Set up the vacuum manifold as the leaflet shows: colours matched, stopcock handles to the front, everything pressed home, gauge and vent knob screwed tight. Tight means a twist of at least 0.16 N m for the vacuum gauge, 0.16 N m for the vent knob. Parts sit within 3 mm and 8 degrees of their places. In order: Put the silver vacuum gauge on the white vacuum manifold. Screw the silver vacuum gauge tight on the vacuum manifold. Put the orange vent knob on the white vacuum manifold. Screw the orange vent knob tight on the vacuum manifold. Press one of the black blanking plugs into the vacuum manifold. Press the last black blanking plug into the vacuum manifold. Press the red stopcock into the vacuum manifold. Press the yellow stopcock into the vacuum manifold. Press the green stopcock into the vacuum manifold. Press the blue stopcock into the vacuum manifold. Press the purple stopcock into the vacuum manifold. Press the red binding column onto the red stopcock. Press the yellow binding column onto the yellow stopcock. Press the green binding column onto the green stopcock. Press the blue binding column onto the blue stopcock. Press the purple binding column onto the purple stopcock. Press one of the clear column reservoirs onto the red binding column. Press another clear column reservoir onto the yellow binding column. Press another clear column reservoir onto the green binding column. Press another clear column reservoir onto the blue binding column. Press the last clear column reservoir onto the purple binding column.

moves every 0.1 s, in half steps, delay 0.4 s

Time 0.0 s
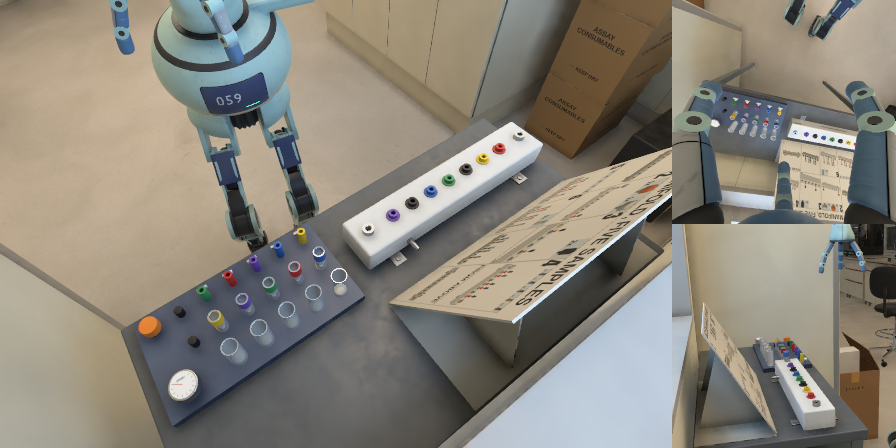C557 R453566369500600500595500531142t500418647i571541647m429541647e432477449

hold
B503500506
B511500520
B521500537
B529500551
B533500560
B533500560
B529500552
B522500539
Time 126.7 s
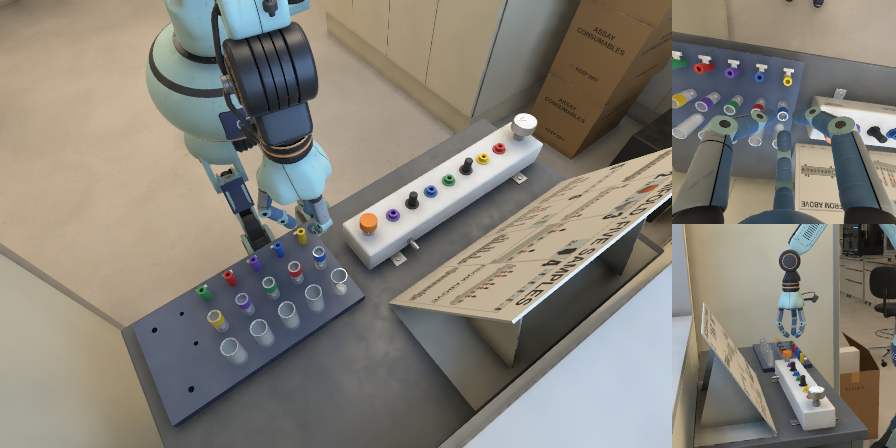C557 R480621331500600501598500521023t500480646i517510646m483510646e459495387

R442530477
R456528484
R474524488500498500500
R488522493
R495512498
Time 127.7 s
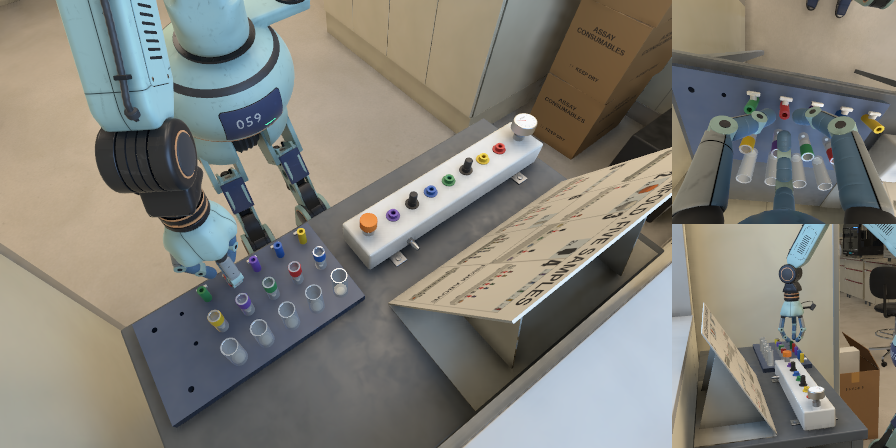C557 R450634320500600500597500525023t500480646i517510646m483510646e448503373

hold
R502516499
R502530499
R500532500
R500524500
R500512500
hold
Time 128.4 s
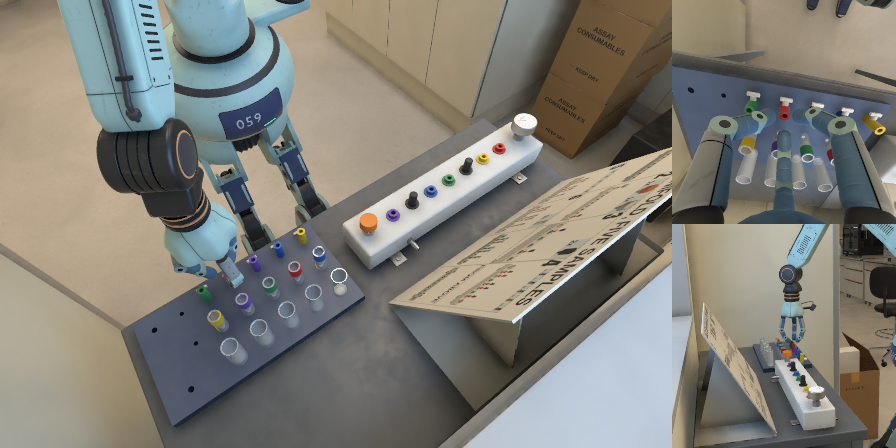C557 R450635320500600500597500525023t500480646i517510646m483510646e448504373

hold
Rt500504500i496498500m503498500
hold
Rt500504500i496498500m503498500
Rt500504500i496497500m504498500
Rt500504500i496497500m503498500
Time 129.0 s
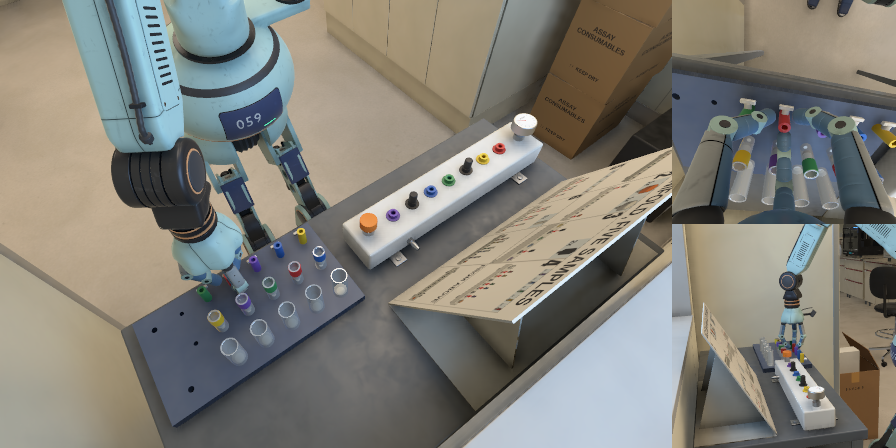C557 R450641320500600500597500525023t500480646i517510646m483510646e448507370

Rt500504500i496497500m504498500
Rt500499500i501500500m504498500
Rt500503498i495497497m504497498
Rt500510495i486492492m511493493
Rt500513494i483491490m514492491
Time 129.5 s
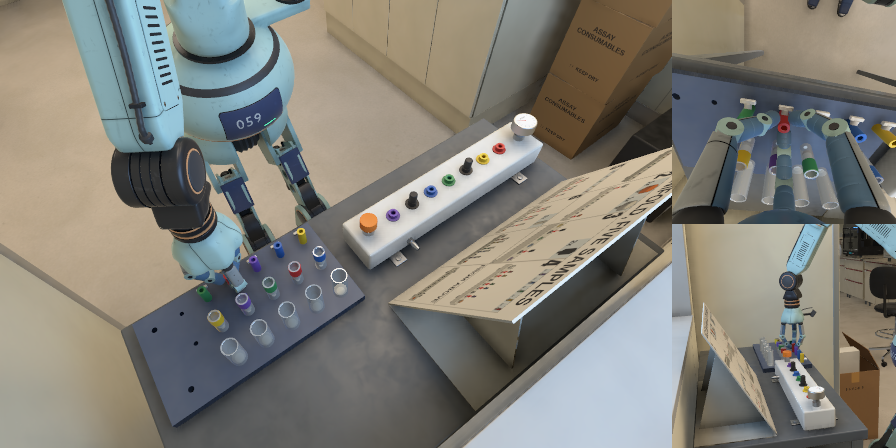C557 R450641320500600500597500525012t500486647i512507647m488507646e448507370

Ri485491491
R500498500t500512494
R500484500
R501468502i487490491
R510454506
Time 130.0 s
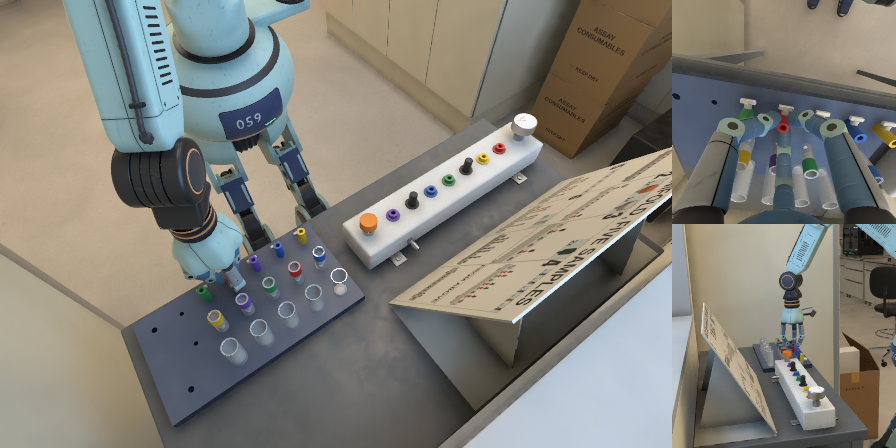C557 R450641320500600500597500525008t500487646i510506646m490506646e448507370

R524448513
R547450524
R569454535
R583460542
R588468544t500513494i486490491m514491491
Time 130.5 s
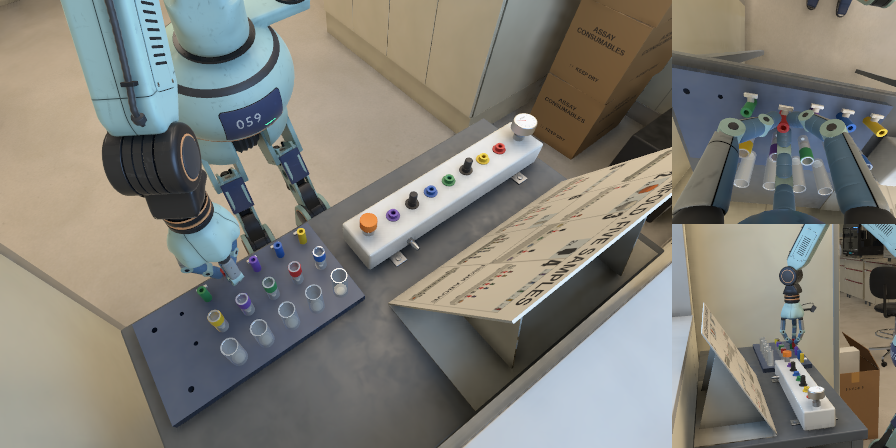C557 R451634320500600500597500525008t500488646i510506646m490506646e448503374

R590478543t500514492i484489489m515490489
R593482544t500513494i486490491m513491491
R592486546t500514492i484489489m515490489
R593488548t500516491i482488487m517489488
R594490547t500517490i481487486m518489487
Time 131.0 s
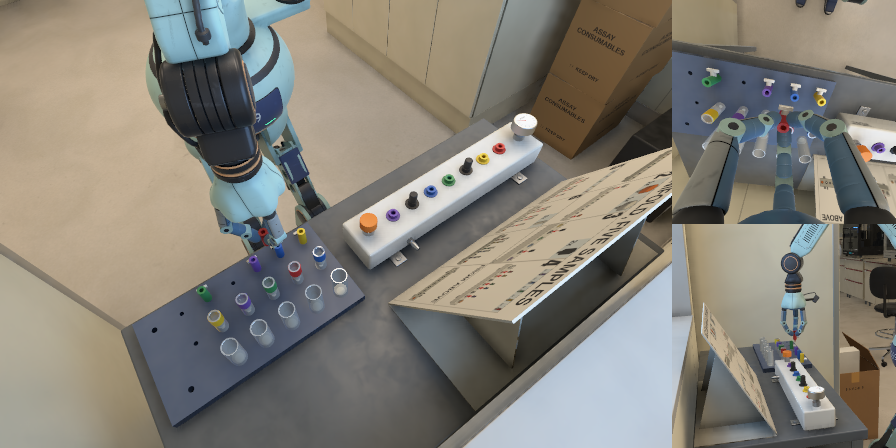C557 R470622330500600500597501525008t500488646i510506646m490506646e455495386

R594492546
R594494546i481487487
R594496547
R594498547
R593498548
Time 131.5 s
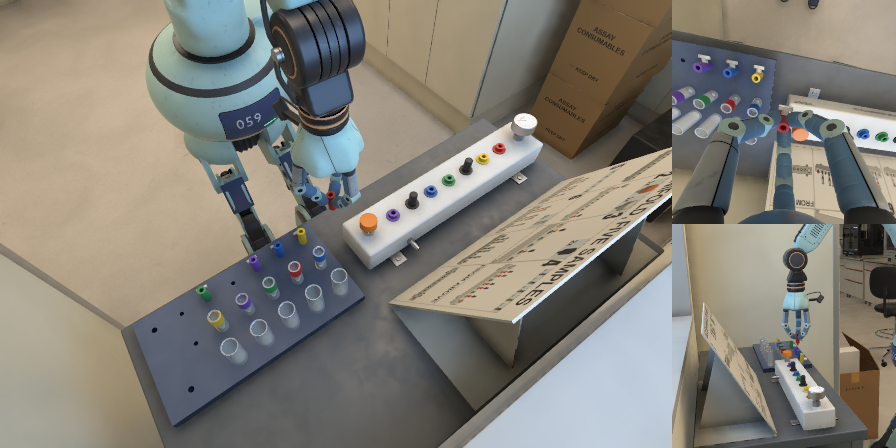C557 R496618342499600500597501525007t500488646i510506646m490506645e465493393

R592500546
R594502546
R594504546m517488488
R594504547
R592506546t500515492i484488489m515489490
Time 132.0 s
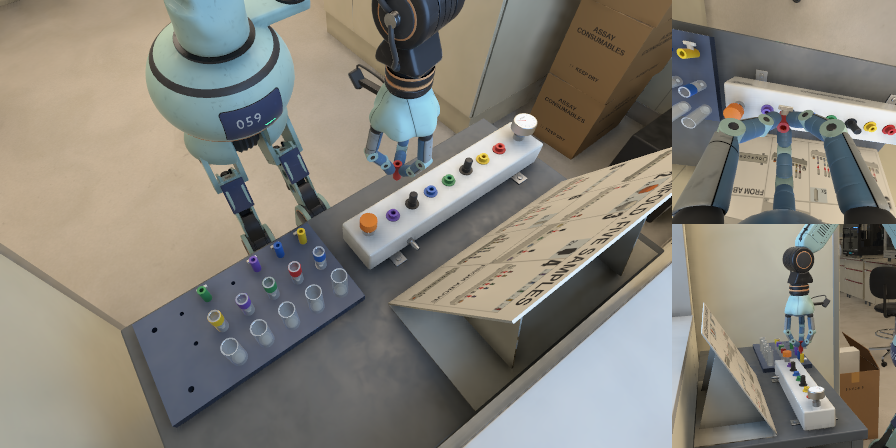C557 R522617355499600500597501525007t500488646i510506646m491506645e475495398

R590508547t500513493i486489490m513490491
R584512544t500515492i484488489m515489490
R577514538t500517490i482487487m517488488
R565516533
R550518525t500512494i488490492m511491493
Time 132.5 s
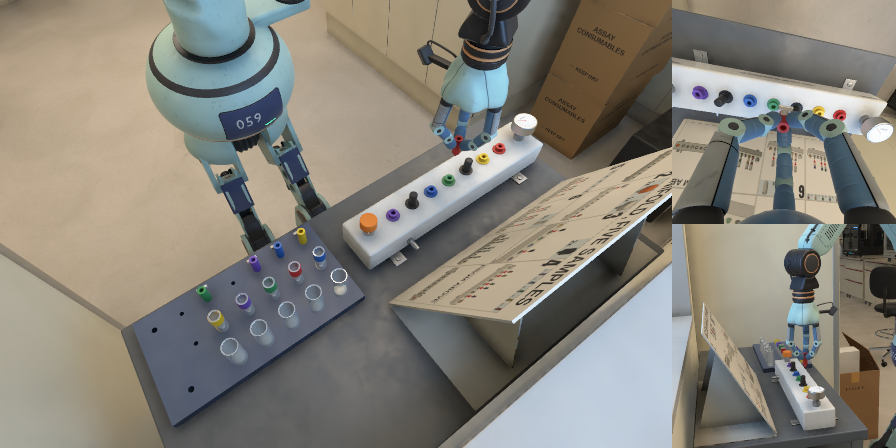C557 R548618368499600500597501525007t500488646i510506646m490506645e489501401

R532518515
R517518507
R505512502t500513493
hold
R500500500
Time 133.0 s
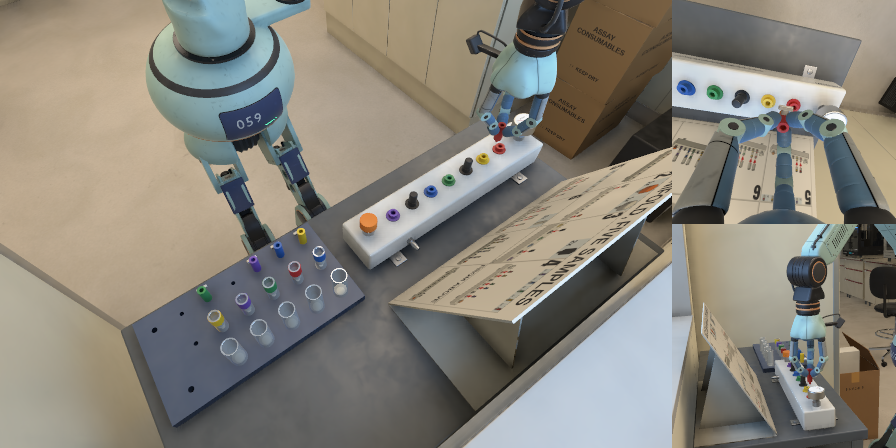C557 R567622378499600500597501525007t500488646i510506646m490506645e501511404

hold
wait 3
R503502501496502506500
R504504503494504510500
R504508503
R501510502499502503500
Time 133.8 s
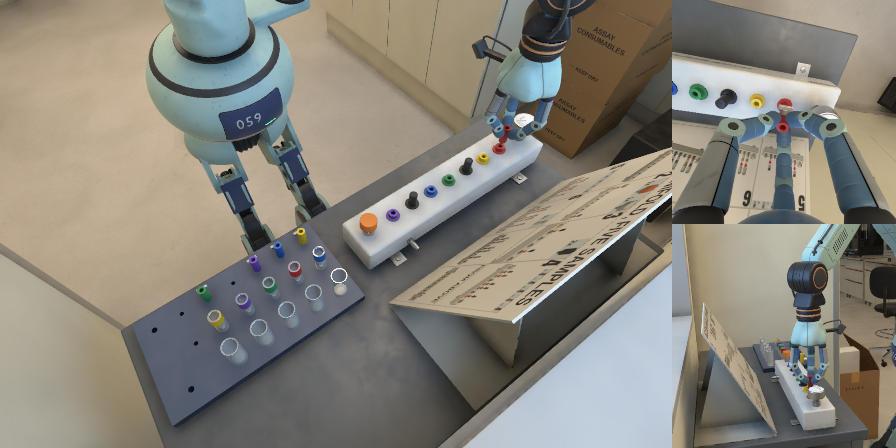C557 R570625379500600500597500525008t500487646i510505646m490506646e503513404

R500512500
R500514500
R500516500
R500518500
Rt500514493m511490492
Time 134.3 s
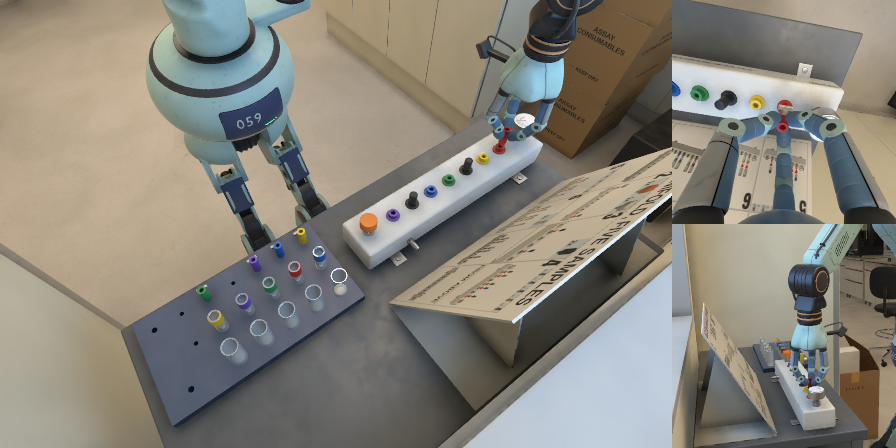C557 R570626379495600498597505522008t500487646i510505646m490506646e505515405

Rt500515492i485489490m513489491
R500502500t501517490i483488488m515488489
R500496500i482487487m516488488
R500496500t501518490
Rt501513493i489491492m510491493
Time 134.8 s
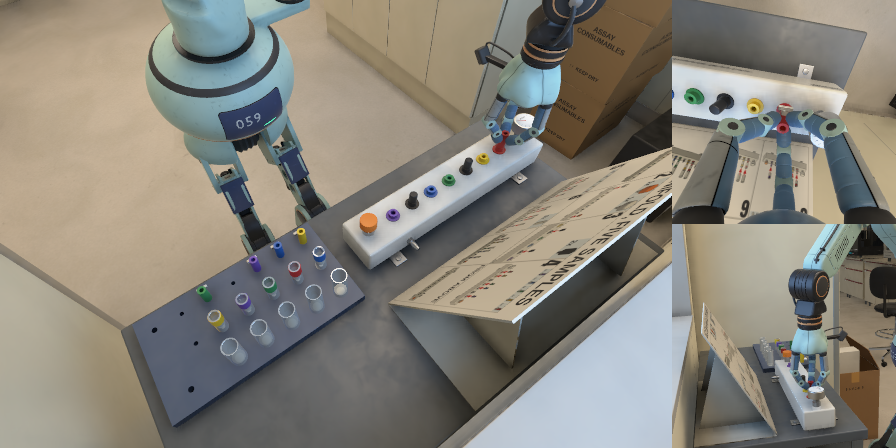C557 R570629380495600497597505522008t500487646i510505646m490505645e506517405

Rt501515492i486489491m512490492
Rt501516491i484488489m514488490
Rt500513493i487490492m512491492
Rt500505498i496497498m504497498
R500500500t500499500i501501500m499501500
Rt500497500i503502500m497502500
Rt500495500i504502500m496502500
Rt500494500i506503500m494503500
Rt500496500m496502501
R500498500i503502500
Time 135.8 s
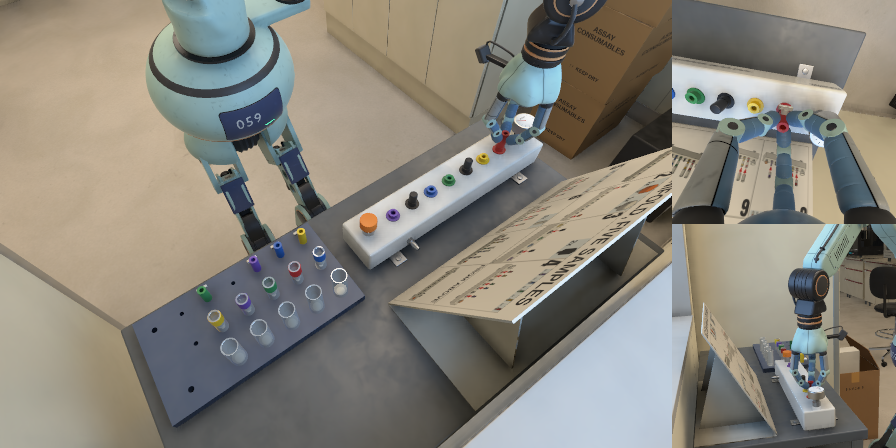C557 R570628380495600498597505522010t500486647i511506647m489506646e506516405

R499484498
R495468498m499501500
R480458492
R463454484500498500500
R440460474502498499500
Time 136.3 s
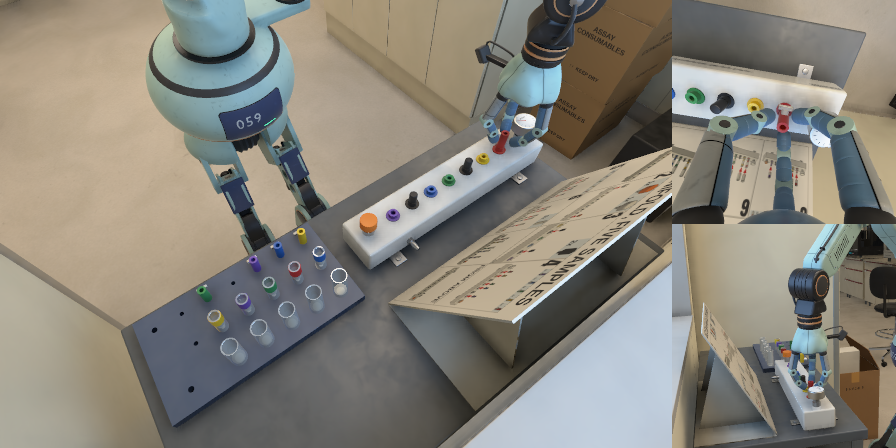C557 R570628380495600498597505522023t500480647i517509646m483509646e506516405

R421470465
R409480460
R407492456500500500500
R405500455
R404504458502500499500
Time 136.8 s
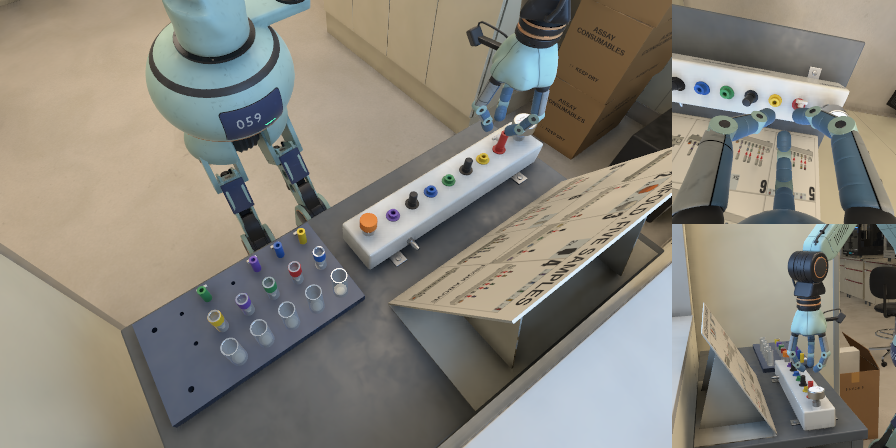C557 R562618376496600498597505523024t500480646i517510646m483510647e498507405

R404506458
R406510457
R406514459500500500500
R406518459
R406520457500498500500
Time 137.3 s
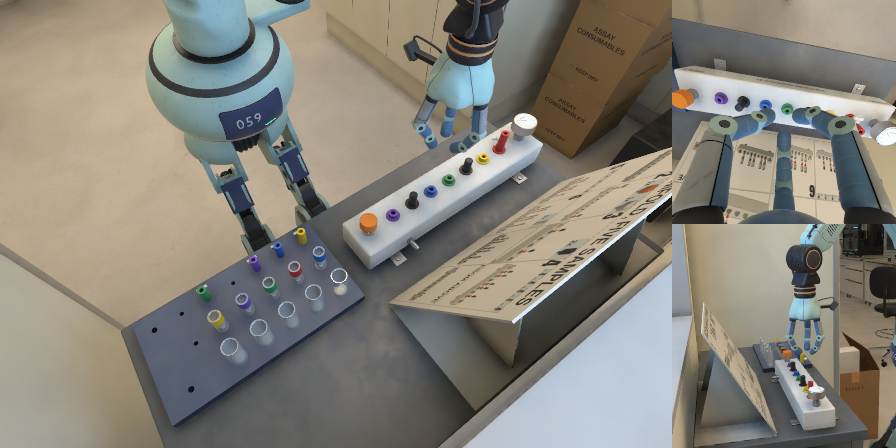C557 R536616364498600499597503523024t500480646i517510646m483510647e482497401

R406522454
R408526458500500500500
R409530460
R415530464500500500500
R424530468
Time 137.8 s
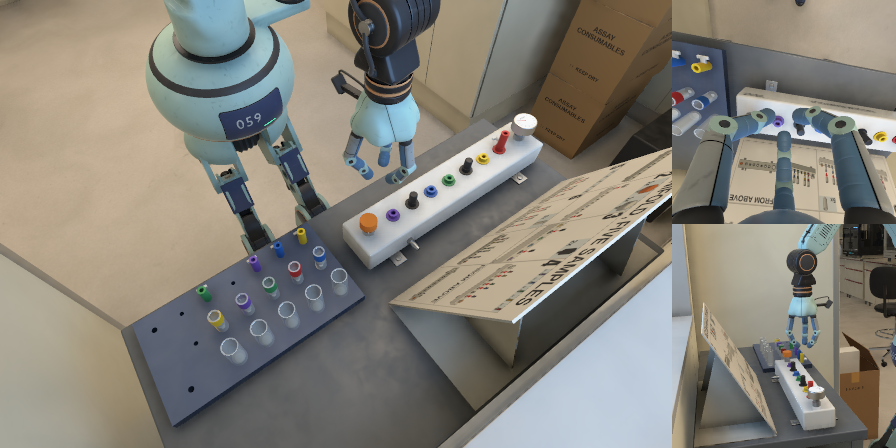C557 R510620353499600500597501524024t500480646i517510646m483510647e471493397

R438530473
R452528479
R471526487500500500500
R487522495
R495514498
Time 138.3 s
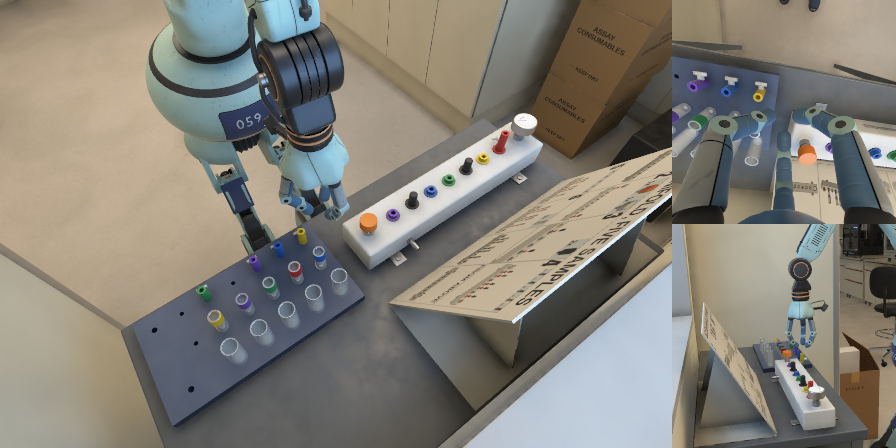C557 R486628342500600500597500524024t500480646i517510646m483510647e463495388

hold
hold
hold
hold
hold
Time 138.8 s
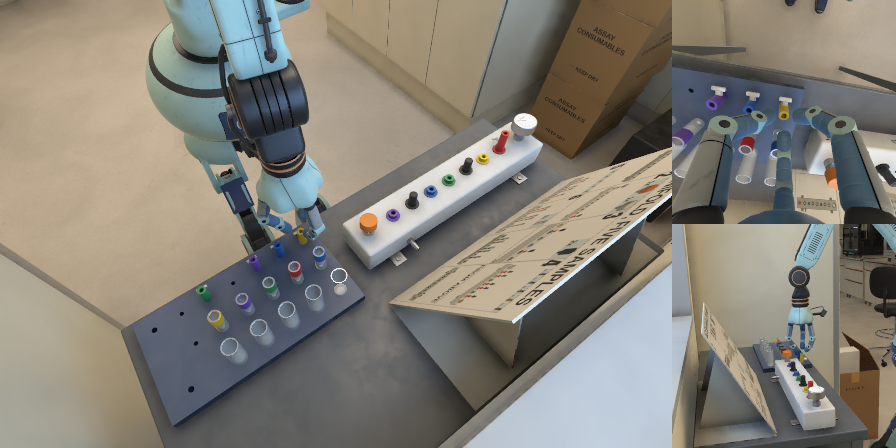C557 R479634339500600500597500524024t500480646i517510646m483510647e462498383

hold
R499514498
R499528498
R499530498
R500524500
R500514500
hold
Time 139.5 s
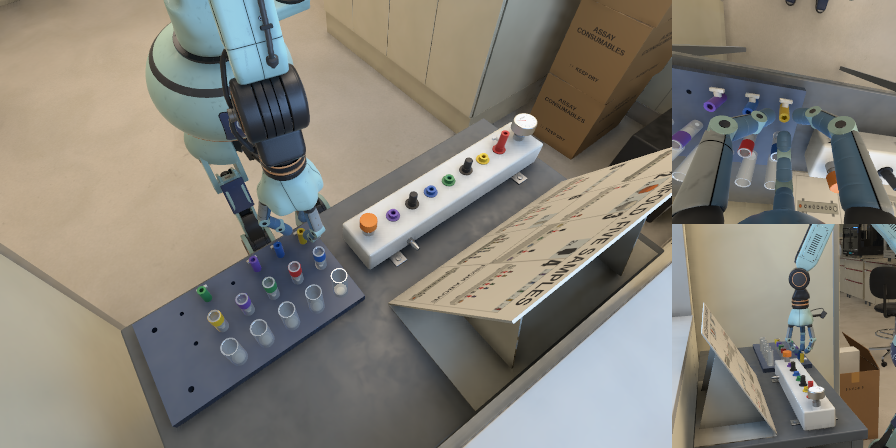C557 R478636339500600500597500524024t500480646i517510646m483510647e462499382

R500500500
hold
Rt500505500i496498500m504498500
hold
Rt500505500i496498500m504497500
Rt500505500i496498500m504497500
Rt500505500i496498500m504497500
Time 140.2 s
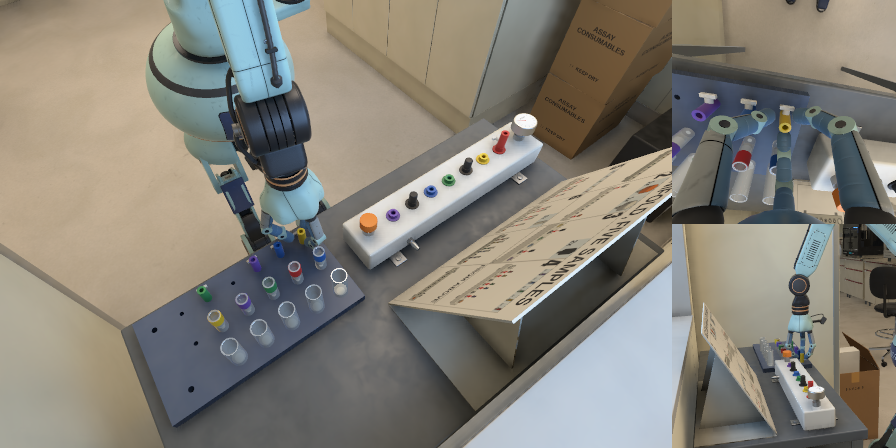C557 R478641339500600500597500524024t500480646i517510646m483510647e463502379

Rt500505500i496498500m505498500
Rt500503499i496498498m504498498
Rt500509495i488493493m512493493
Rt500515491i481489487m519489487
Rt500517490i479488485m521488485
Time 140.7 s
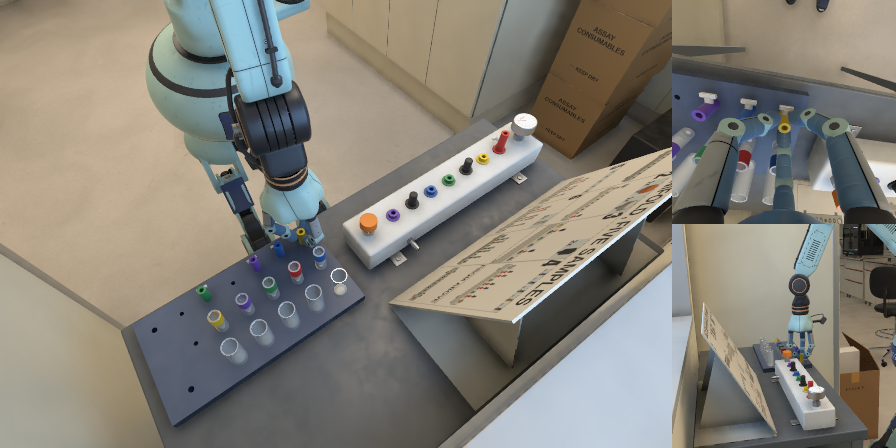C557 R478640339500600500597500524012t500487647i513507647m488507647e463502379

Ri480488486
R500498500t500515491
R500484500
R504470503
R520462510
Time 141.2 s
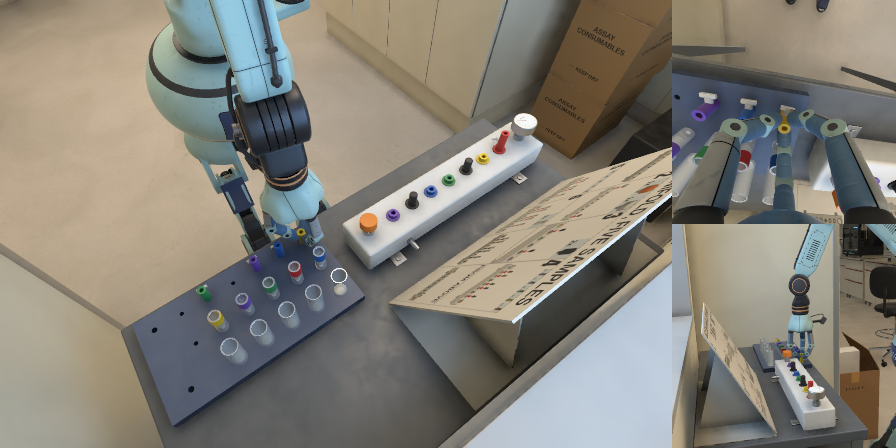C557 R478640339500600500597500524008t500489646i510506646m489506646e463502379

R540460518
R562462526
R578464531
R586466536
R592470537
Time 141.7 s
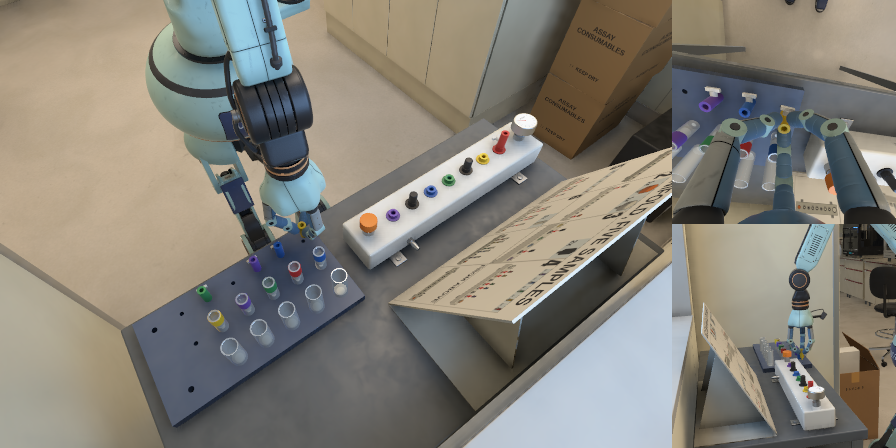C557 R480635340500600500597500524007t500489646i511506646m489506646e463499383

R597474539
R598476541
R596478542
R596480542
R597484539i481490487m520487486
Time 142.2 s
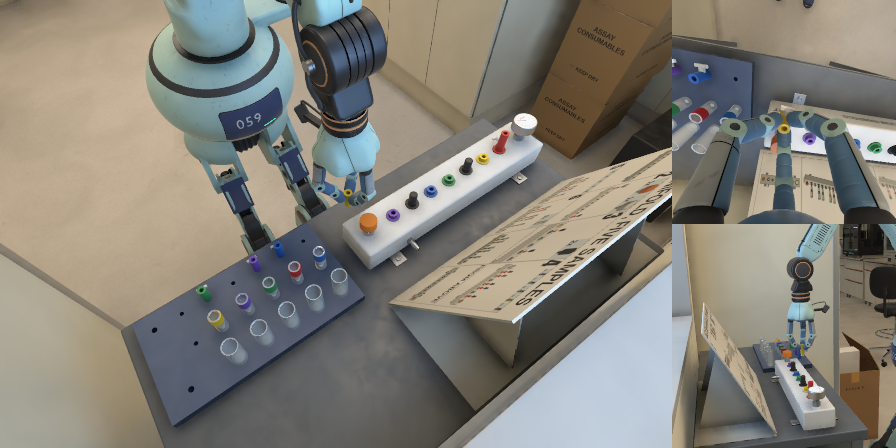C557 R502625349499600500597501524007t500489646i511506646m489506646e469495392

R597486539
R596490542
R594496543
R589502537
R582508531
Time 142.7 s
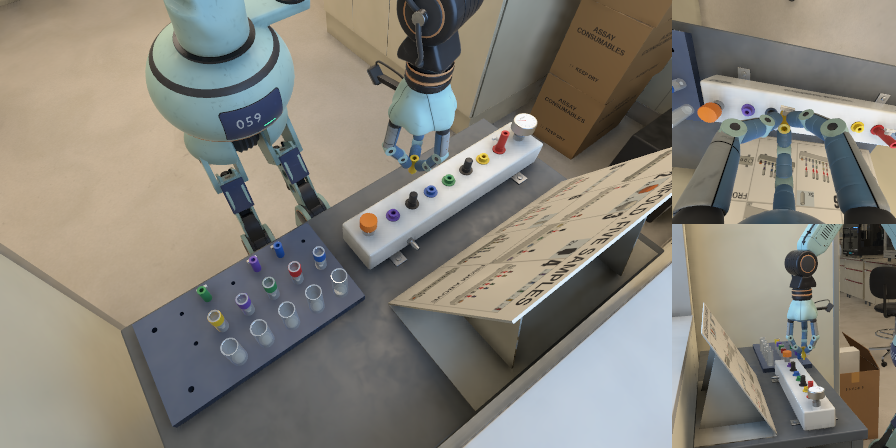C557 R529619360499600500597501524007t500489646i511506646m489506646e479497398

R566518526
R547524519
R527526514
R510524506
R503514501
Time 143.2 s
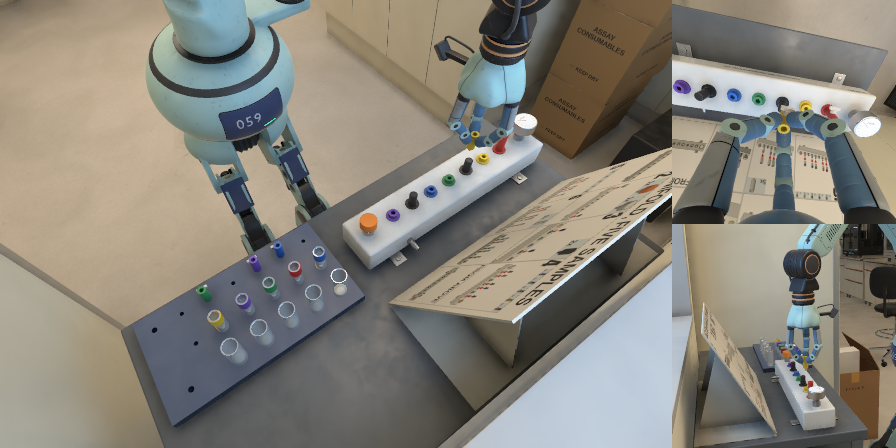C557 R554618370499600500597501524007t500489646i510506645m489506646e492504402

R500506500
hold
hold
hold
hold
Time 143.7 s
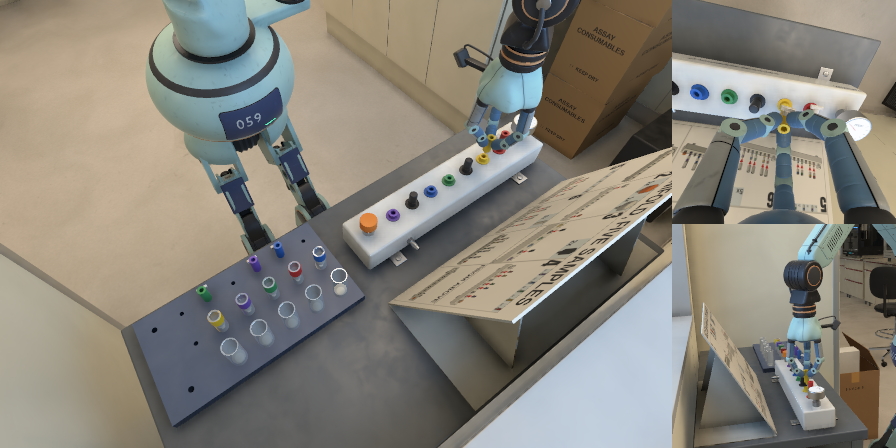C557 R561624373500600500597500524007t500489646i510506645m489506646e498509402

hold
R500502500494490501500
R499504503487482502500i482490489m521487485
R499506503492486502500
R501510502
R500514500
R500516500
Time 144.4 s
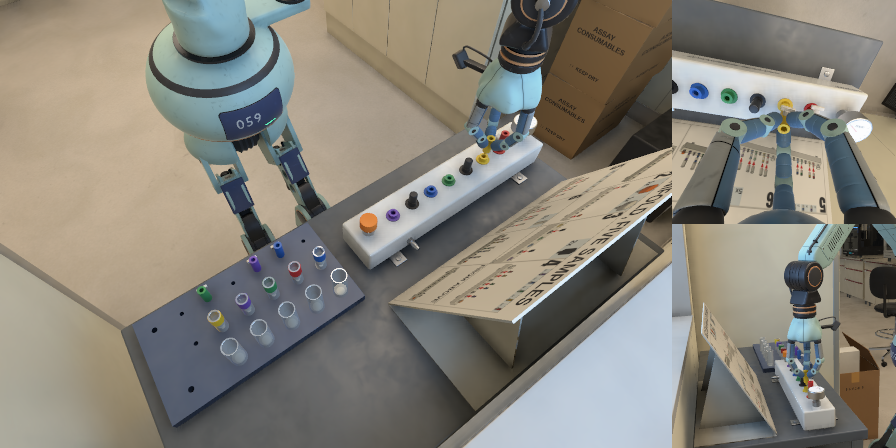C557 R561625373500600498596501527007t500489646i510506645m489506646e498509402

R500516500
R500516500
R500514500
hold
R499504498
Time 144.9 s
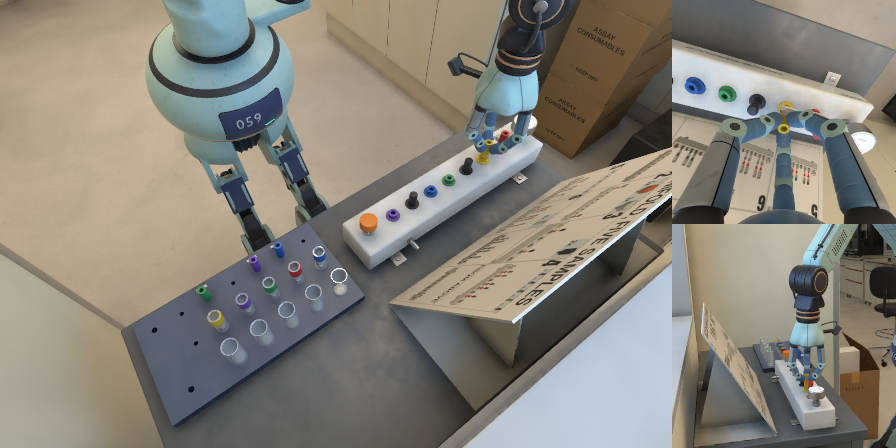C557 R561628374499600495594503533007t500489646i510506646m489506646e499510403

R499498498
R499498498498500501500
hold
R500498500
hold
